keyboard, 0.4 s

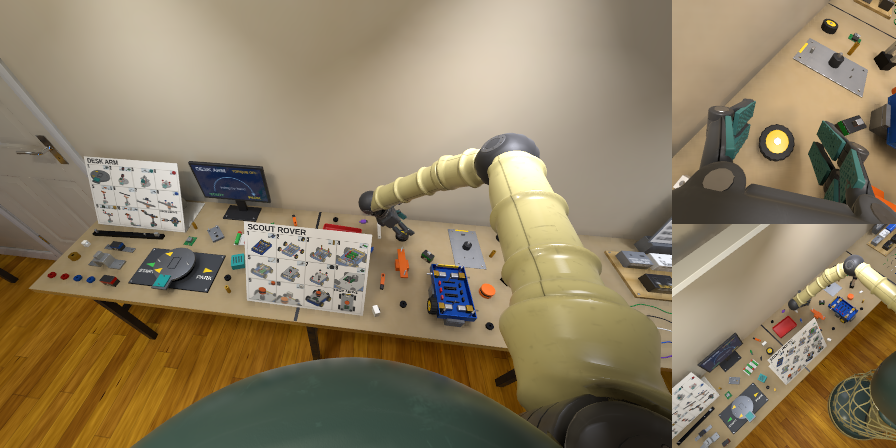R 287 834 748, 70 71 12, 17 0 -99, 80. Base. Camera 1674, 0 74 67, 100 0 0

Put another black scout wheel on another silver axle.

> a3 f15 s1 x4
